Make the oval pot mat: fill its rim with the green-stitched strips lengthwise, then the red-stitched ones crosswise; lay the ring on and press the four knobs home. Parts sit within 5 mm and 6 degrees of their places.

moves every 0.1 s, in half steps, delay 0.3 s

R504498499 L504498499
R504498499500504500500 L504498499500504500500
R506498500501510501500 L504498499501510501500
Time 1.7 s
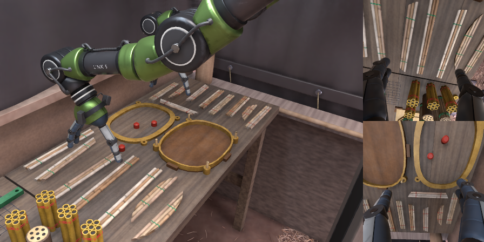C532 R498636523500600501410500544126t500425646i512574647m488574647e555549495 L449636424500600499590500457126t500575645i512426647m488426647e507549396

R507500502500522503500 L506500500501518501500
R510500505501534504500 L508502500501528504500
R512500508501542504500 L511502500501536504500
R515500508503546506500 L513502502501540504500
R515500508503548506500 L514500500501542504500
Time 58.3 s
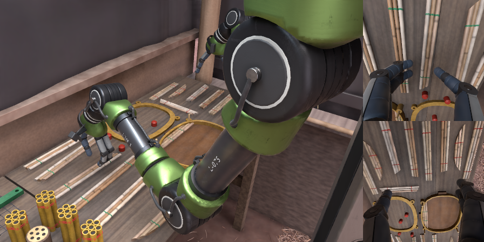C532 R541631546500600499585499447126t500425646i512574647m488574647e573625469 L442659441500600501418499558041t500530645i512471647m488471646e510623366

L499532493
hold
hold
hold
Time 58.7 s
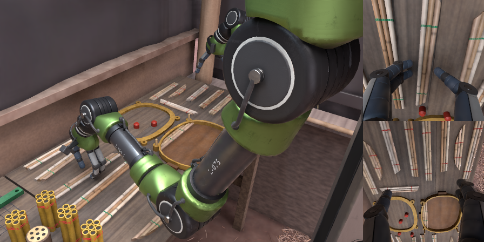C532 R541631546500600499585499447126t500425646i512574647m488574647e574625469 L439667438500600500418500558041t500530645i512471647m488471646e510624364

hold
L497500500
L496502501
hold
hold
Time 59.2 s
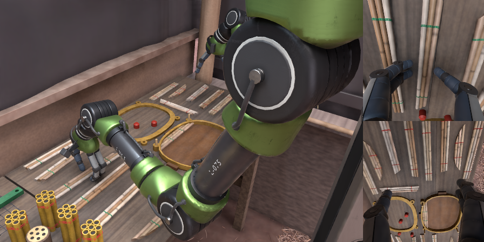C532 R541631546500600499585499447126t500425646i512574647m488574647e573625469 L439668438500600501418500557041t500530645i512471647m488471646e510624364

hold
Li500502500
Lt500496500i500509500m500504500
Li500511500
Lt500496500i500505500m500504500
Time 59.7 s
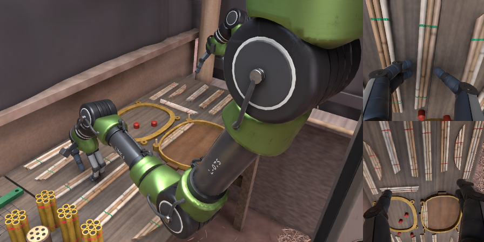C532 R541631546500600499585499447126t500425646i512574647m488574647e573625469 L439668439500600500418500557042t500530645i512469647m488471646e510624365

Lt500496500i500505500m500504500
Lt500496500i500504500m500504500
L501502499t500496500m500504500
Lt500498500i500503500m500502500
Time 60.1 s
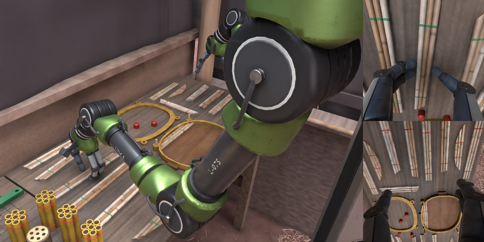C532 R541631546500600499585499447126t500425646i512574647m488574647e573625469 L438668439500600500418500557032t500525645i512476647m488476646e510624365

Lt500497499i500504499m500503499
Lt500496499
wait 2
L500496497
L500490497
L500484497
L501480499
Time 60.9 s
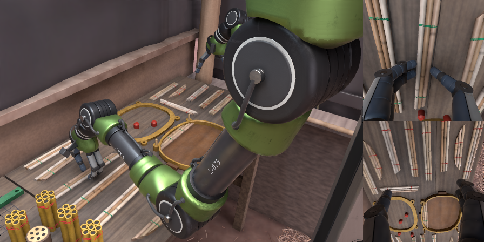C532 R541631546500600499585499447126t500425646i512574647m488574647e573625469 L438668439500600500418500557026t500522645i512479646m488479646e510624365

L501484499
hold
hold
hold
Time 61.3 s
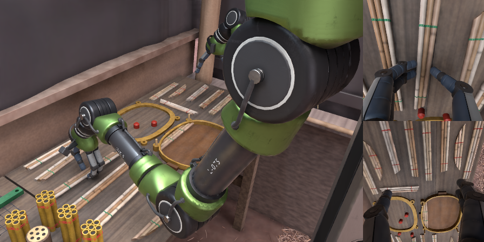C532 R541631546500600499585499447126t500425646i512574647m488574647e573625469 L438666439500600501418500557026t500522645i512479646m488479646e510624365

hold
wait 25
L514492492
L529486487
L554480485
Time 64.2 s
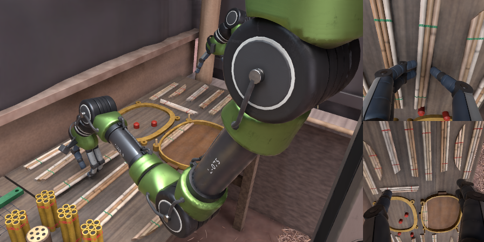C532 R541631546500600499585499447126t500425646i512574647m488574647e573625469 L438665439500600501418500557026t500522645i512479646m488479646e509624365

L574478486500498500500
L591480500
L597486513
L601492526
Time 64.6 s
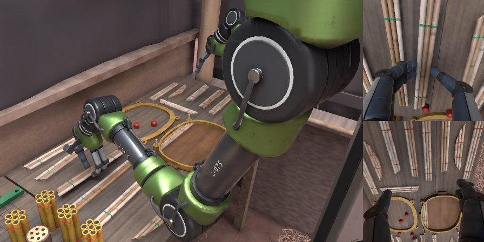C532 R541631546500600499585499447126t500425646i512574647m488574647e573625469 L445663437500600501418499557026t500522645i512479646m488479646e513625362

L601494532
L602498530499498499500i500503500m500502500
L601498529t500499500i500502500m500502500
L601500529t500501501i500499501m500499501
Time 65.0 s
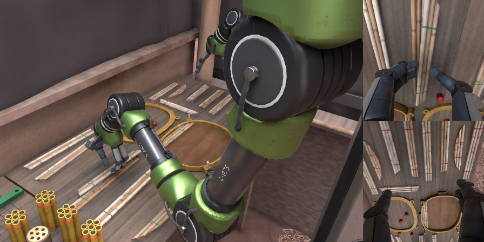C532 R541631546500600499585499447126t500425646i512574647m488574647e573625469 L460662440499600500418499557022t500519644i512481646m488480646e520627360

L600500527500498500500t500502501i500498501
L592498529
L584496526
L566496521i500499500
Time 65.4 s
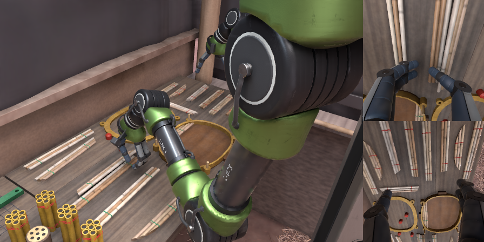C532 R541631546500600499585499447126t500425646i512574647m488574647e573625469 L475661445500600500417500556022t500520645i512481646m488481646e524628359

L549496514
L529496508
hold
hold
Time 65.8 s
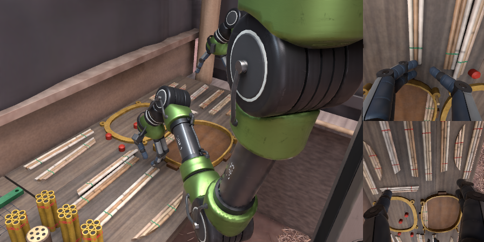C532 R541631546500600499585499447126t500425646i512574647m488574647e573625469 L487661449499600500417499556023t500521645i512480647m488480646e527628360

hold
hold
L489500494t500509500i500491500m500491500
L476500489501498501500
L455500481504498504500t500508500
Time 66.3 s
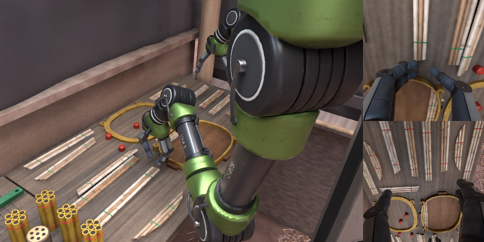C532 R541631546500600499585499447126t500425646i512574647m488574647e573625469 L489661450500600500417500556023t500521645i512480647m488480646e527628360

L439498475505498506500
L427496472505498509500
L422496469504498507500
L422494469505498509500
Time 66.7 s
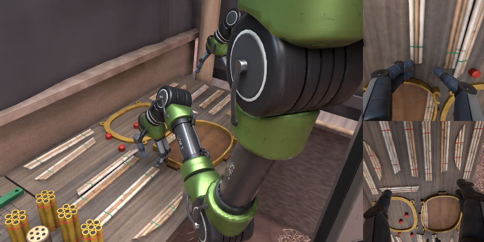C532 R541631546500600499585499447126t500425646i512574647m488574647e573625469 L483661448498600501416498555041t500530645i512472647m488472646e526628359

L422494466505498509500
L422494466505498509500
L420494468505498509500
L419496469505498506500
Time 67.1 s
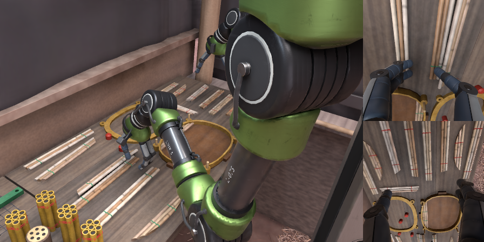C532 R541631546500600499585499447126t500425646i512574647m488574647e573625469 L471660444494600504416493554042t500530645i512471647m488471646e524628357

L419500472504498507500
L433512475504498507500
L450526481
L472532488503498503500
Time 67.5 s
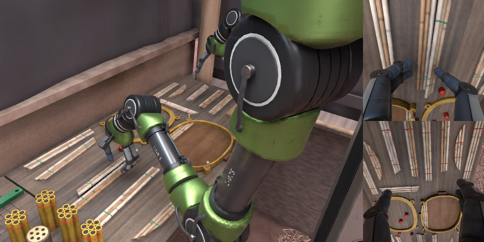C532 R541631546500600499585499447126t500425646i512574647m488574647e573625469 L458660439491599506416489553042t500530645i512471647m488471646e522628356

L488530492
hold
L500510497501500501500
L504506496
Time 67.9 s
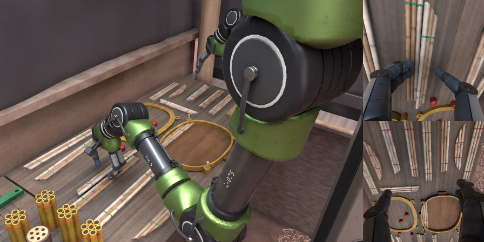C532 R541631546500600499585499447126t500425646i512574647m488574647e573625469 L452664437489599508416487552042t500530645i512471647m488471646e522628355

L507506493
L515504489
L522504485i500498501
L526504481m500497501
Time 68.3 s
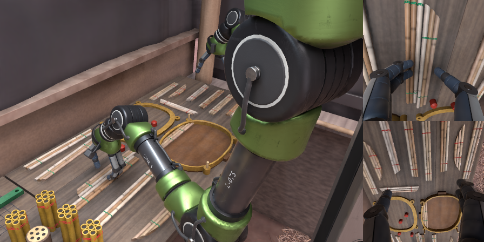C532 R541631546500600499585499447126t500425646i512574647m488574647e573625469 L452665437488599508416486552041t500530645i512473646m488472646e522628355

L526504481i500495501
L523502484m500496501
L516500488i500495501
L510490493i500499500m500500501
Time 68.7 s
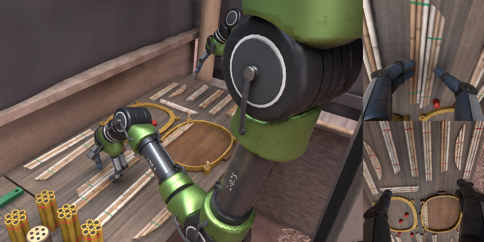C532 R541631546500600499585499447126t500425646i512574647m488574647e573625469 L455665435488599508416486552040t500530645i512473646m488472646e524629352

L506484497i500501500m500501500
L498486507496502496500
L491492517495502491500
L484500526491504487500
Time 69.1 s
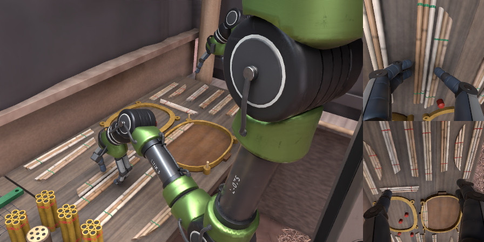C532 R541631546500600499585499447126t500425646i512574647m488574647e573625469 L457665434488599508416486552043t500530645i512469647m488470647e525630350

L479504530491504484500
L481504529491504484500
L484502523493504487500
L491500514495502491500
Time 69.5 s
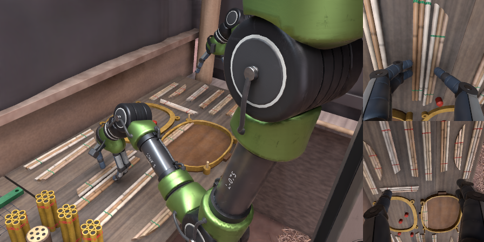C532 R541631546500600499585499447126t500425646i512574647m488574647e573625469 L455664437494600504416493554042t500530645i512470647m488471647e521628356

hold
hold
hold
hold
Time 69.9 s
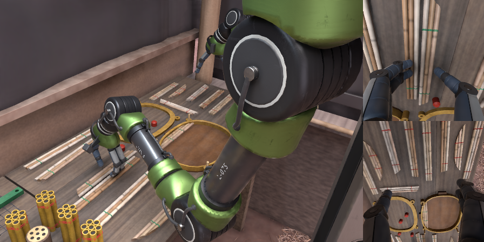C532 R541631546500600499585499447126t500425646i512574647m488574647e573625469 L453665440500600501416500555042t500530645i512470647m488471647e517626362

L482498498504498507500
L466496496508494512500
L466496496508494512500
L477498496
L490506498
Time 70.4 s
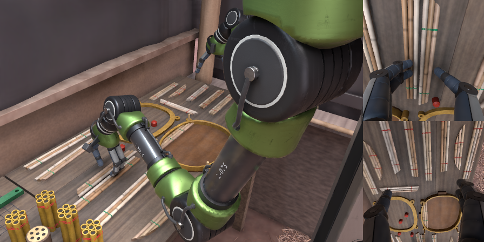C532 R541631546500600499585499447126t500425646i512574647m488574647e573625469 L452664441499600501416498554042t500530645i512470647m488471647e517626362

L499514499
L501514499
L503508497
L504504496
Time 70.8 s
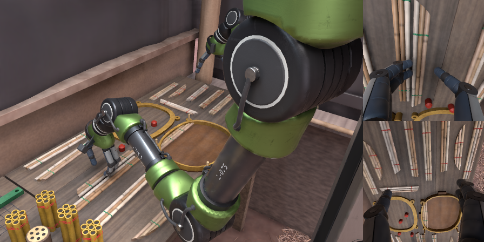C532 R541631546500600499585499447126t500425646i512574647m488574647e573625469 L448665440495600504415493552042t500530645i512470647m488471647e516626361

L507504493m500499500
L512502489
L517500486
L519500485
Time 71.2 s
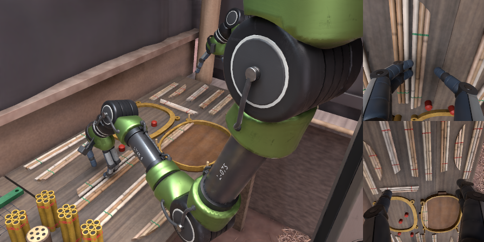C532 R541631546500600499585499447126t500425646i512574647m488574647e573625469 L448666440494600504415493552041t500530645i512472646m488472646e517626361

L517500486
L515498489i500499500
L510496490
L504492496
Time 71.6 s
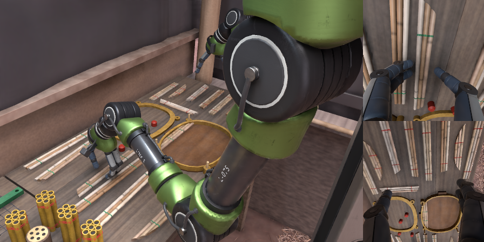C532 R541631546500600499585499447126t500425646i512574647m488574647e573625469 L451666439494600504415493552042t500530645i512472647m488471646e519627359

L501490501497500497500i500501500
L501494516496500493500t500497500i500503500m500503500
L502498528493500490500t500498500i500502500m500502500
L503502527493500490500t500497500i500502500m500503500
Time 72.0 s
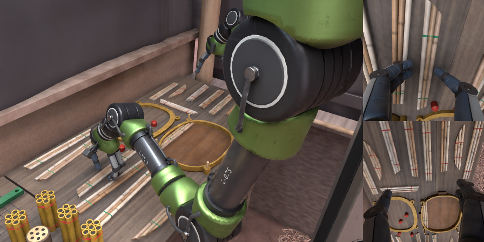C532 R541631546500600499585499447126t500425646i512574647m488574647e573625469 L452666438494600504415493552042t500530645i512471647m488471646e519627358

Lt500499500m500501500
hold
Lt500501500
hold
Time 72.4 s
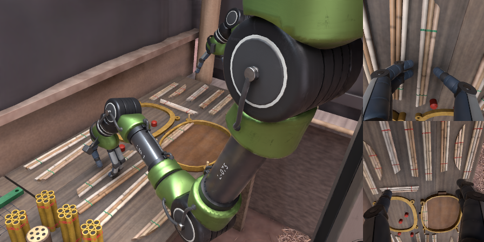C532 R541631546500600499585499447126t500425646i512574647m488574647e573625469 L452666442499600501415499553037t500528645i512473647m488473646e516626363

Li500499500
hold
L499504499
L499508499
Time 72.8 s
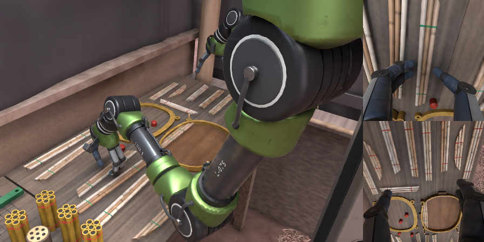C532 R541631546500600499585499447126t500425646i512574647m488574647e573625469 L453666442500600500415500553038t500528645i512473647m488474646e516626363

L499512499
L499514499
hold
L500506497
Lm500499500
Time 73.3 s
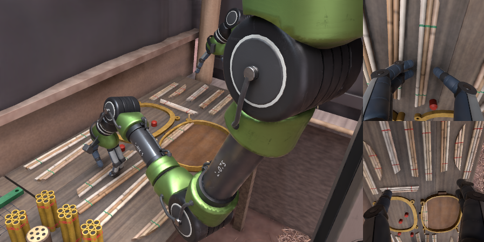C532 R541631546500600499585499447126t500425646i512574647m488574647e573625469 L452667442500600500415500553038t500528645i512473647m488474646e516626363

Lt500496500i500505500m500505500
hold
Lt500496500
Lt500496500i500505500m500504500
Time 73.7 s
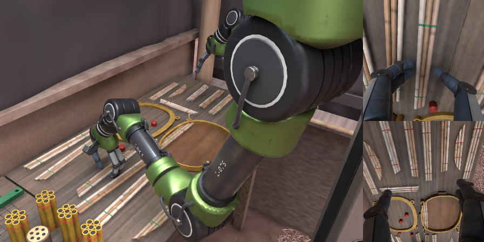C532 R541631546500600499585499447126t500425646i512574647m488574647e573625469 L452668442500600500415500552037t500528645i512473647m488474646e516625363

Lt500498500i500501500m500501500
Lt500496499i500503499m500503499
Lt500496499i500503499m500503499
hold
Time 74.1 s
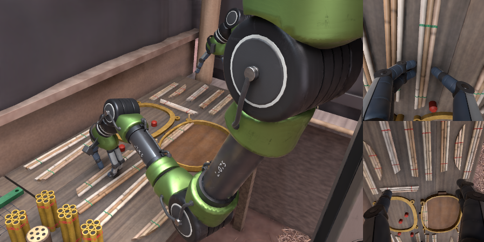C532 R541631546500600499585499447126t500425646i512574647m488574647e573625469 L452668442500600500415500552027t500523645i512479646m488479646e516626363

hold
L502496496
L500490497
L501484499
L501480499
L501482499
L501488499
hold
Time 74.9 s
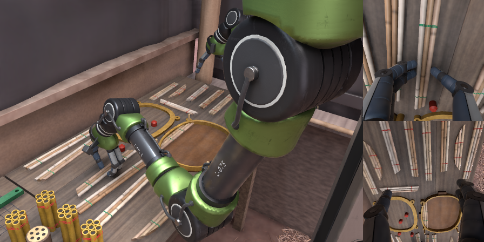C532 R541631546500600499585499447126t500425646i512574647m488574647e573625469 L452667442500600500415500552026t500523645i512479646m488479646e516625364

hold
hold
Lt500494498i500505499m500505499
Lt500489497i500508498m500509498
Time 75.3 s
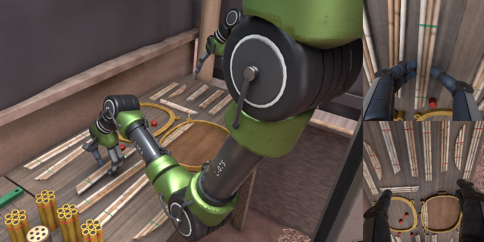C532 R541631546500600499585499447126t500425646i512574647m488574647e573625469 L452665442500600500415500552026t500523645i512479646m488479646e516625364

Lt500488496i500509497
Lm500509497
Lt500494499i500506499m500506499
Lt500507504i500495503m500495502
hold
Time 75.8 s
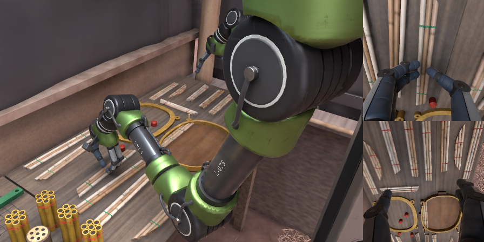C532 R541631546500600499585499447126t500425646i512574647m488574647e573625469 L452665442500600500415500552008t500512641i512487644m488487644e516625364

hold
Lm500497501
Lt500509500i500491500m500491500
Lt500510500i500490500m500490500
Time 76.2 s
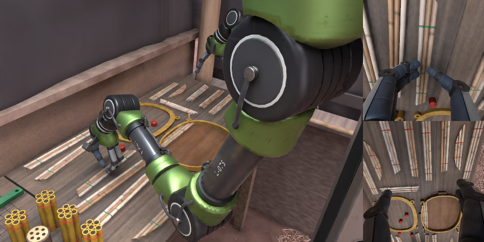C532 R541631546500600499585499447126t500425646i512574647m488574647e573625469 L452665442500600500415500552017t500518645i512483646m488483646e516625364

Li500492500m500492500
hold
hold
hold
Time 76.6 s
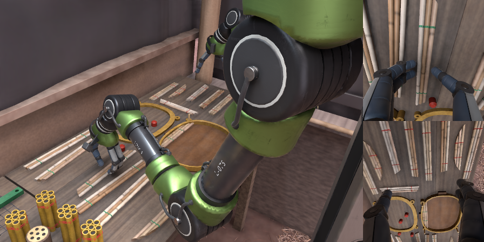C532 R541631546500600499585499447126t500425646i512574647m488574647e573625469 L452665442500600500415500552035t500527645i512474646m488475646e516625364

L500502497
L502508496
L502514496
L502518496
L501516499
hold
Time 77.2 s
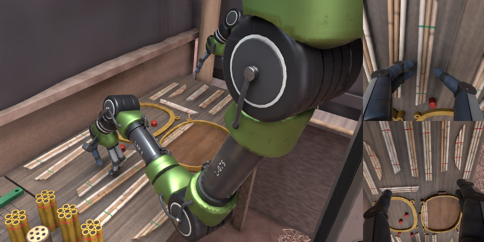C532 R541631546500600499585499447126t500425646i512574647m488574647e573625469 L452666442500600500415500552038t500528645i512473647m488473646e516625364

hold
hold
Lt500496500i500505500m500504500
hold
